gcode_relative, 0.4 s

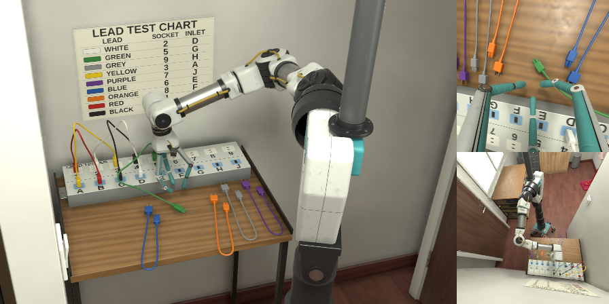R 432 -508 882, -19 0 -98, 98 2 -19, 36, tips 0 -25 199, 21 12 199, -21 12 199. Base. Camera 100 1110 2116, 9 -83 -56, -99 -12 3

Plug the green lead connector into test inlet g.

G91 G1 X-6.2 Y49.8 Z-10.1 A-8.2 B15.8 C-9.5 S35.8
